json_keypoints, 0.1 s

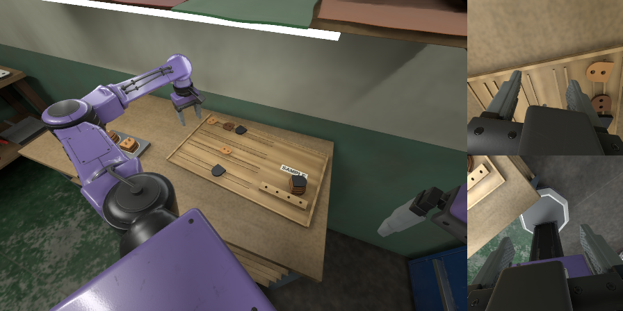R 326 -66 328, 0 0 -100, 0 -100 0, 94. L 355 638 91, 0 0 -100, 100 -3 0, 64. Base. Head 50 51. Camera 99 59 597, 41 48 -78, 77 -64 0
{"right": {"points": [325.8, -65.8, 447.9, 325.9, -8.9, 327.8, 325.9, -122.9, 327.9]}, "left": {"points": [355.3, 637.9, 211.0, 397.4, 636.8, 90.9, 312.9, 639.2, 91.1]}, "base": [0.0, 0.0, 0.000], "head": [0.871, 0.888]}

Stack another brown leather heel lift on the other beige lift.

{"right": {"points": [326.0, -66.0, 447.8, 326.0, -9.0, 327.8, 326.0, -123.0, 327.8]}, "left": {"points": [434.2, 596.7, 209.8, 475.1, 606.5, 89.7, 392.9, 587.0, 89.8]}}
